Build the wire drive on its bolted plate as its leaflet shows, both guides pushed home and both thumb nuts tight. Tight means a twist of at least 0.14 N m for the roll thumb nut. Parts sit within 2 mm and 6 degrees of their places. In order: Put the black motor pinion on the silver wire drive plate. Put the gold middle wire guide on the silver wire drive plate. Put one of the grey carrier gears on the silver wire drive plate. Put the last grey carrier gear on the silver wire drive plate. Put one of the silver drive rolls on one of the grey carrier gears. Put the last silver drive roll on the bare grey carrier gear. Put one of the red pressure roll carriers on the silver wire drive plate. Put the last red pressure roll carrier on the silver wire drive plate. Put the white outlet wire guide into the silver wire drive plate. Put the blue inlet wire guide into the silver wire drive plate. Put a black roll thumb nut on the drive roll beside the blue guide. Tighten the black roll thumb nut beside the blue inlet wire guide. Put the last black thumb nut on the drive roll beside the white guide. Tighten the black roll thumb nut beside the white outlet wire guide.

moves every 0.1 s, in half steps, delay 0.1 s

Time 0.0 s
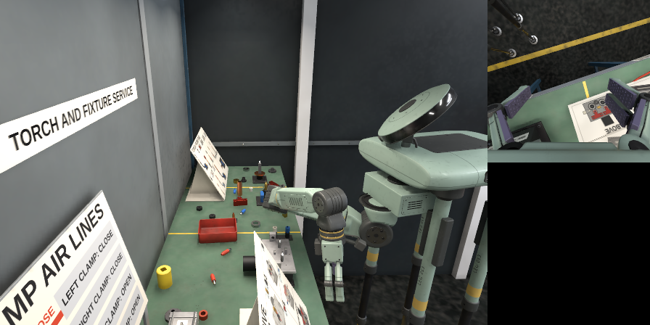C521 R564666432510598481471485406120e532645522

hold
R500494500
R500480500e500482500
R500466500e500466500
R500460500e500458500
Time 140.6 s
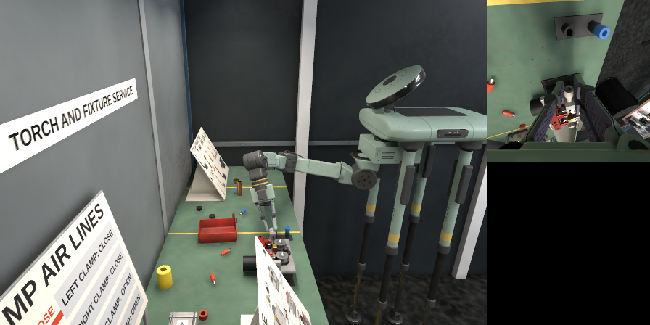C521 R525665510523588458596473497017e551642611

R498500468
R499500478
R499500488
hold
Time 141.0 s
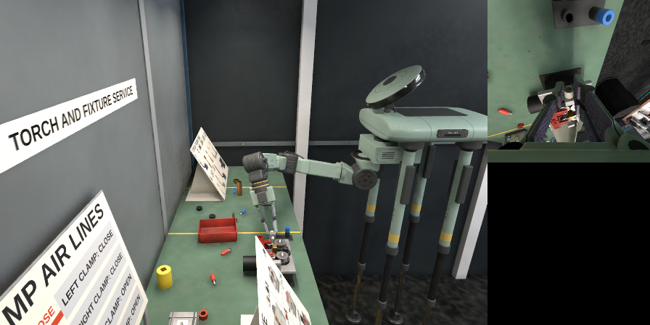C521 R525665505523588458596473497017e551640605

R499502492
hold
R499502492498500500514
R500502496498500500510
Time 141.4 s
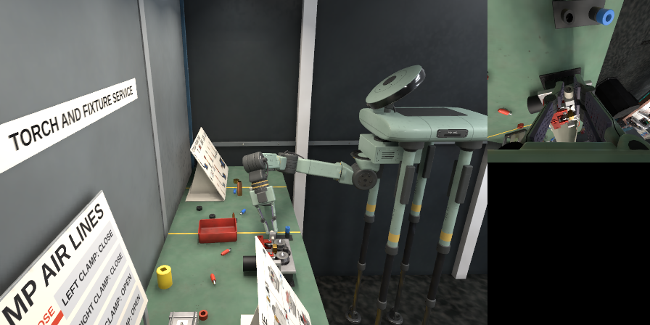C521 R525665505523588459596473497017e551640605

R500502498
R502500500
hold
hold
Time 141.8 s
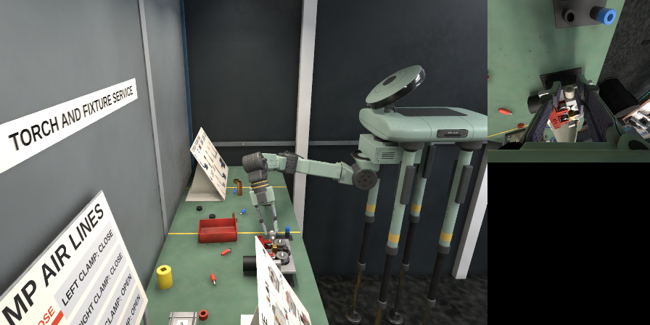C521 R524665505523588458596473497026e551641606

hold
hold
R496478500
R494458503500500500525
R516446498
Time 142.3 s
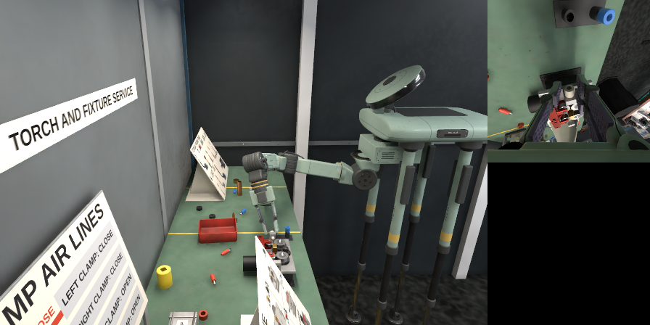C521 R524663505523588458596473497027e551640605

R543450493
R571452488e510462515
R587460484498498502500e524424529
R593468485491488511500e525428537
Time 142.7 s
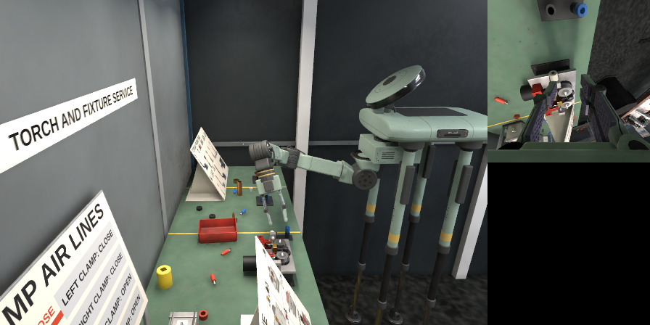C521 R532652504523588458596473497045e553633606

R585474488484474520500
R577480489475460531500
R573484489470452540500
R573486489469450544500
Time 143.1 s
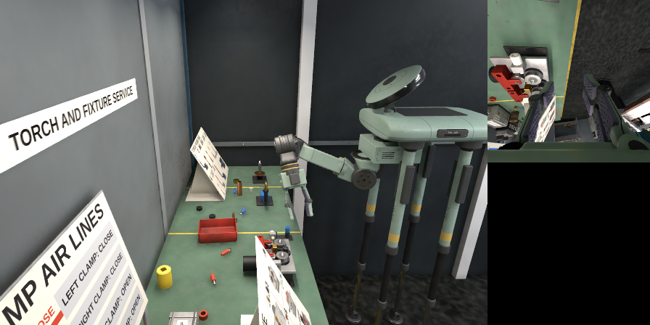C521 R551646500517586452598489516052e557623613

R573488491471450548500
R570492494474452549500e497522525
R572494498476452551500
R571500502478454551500
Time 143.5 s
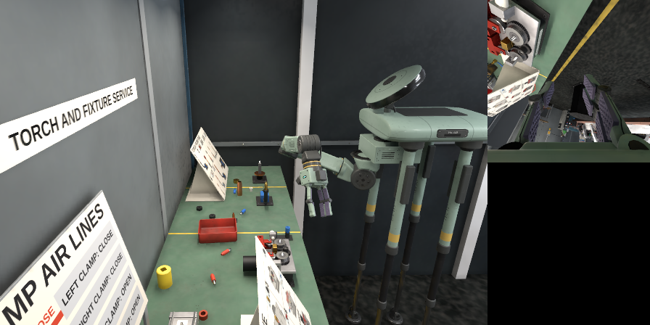C521 R567644498507579439582530549052e557626620

R571508506478456553500
R566518516478458557500
R555526526480460557500
R533534538483462558500
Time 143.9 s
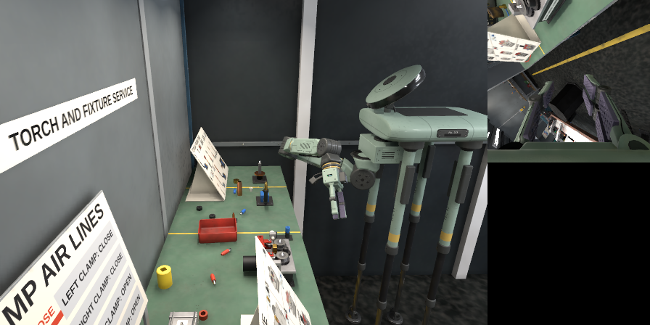C521 R583646500498569428542566562052e557629627

R508538547485464560500
R478536551485464562500
R457528547487466564500
R445518543490470566500
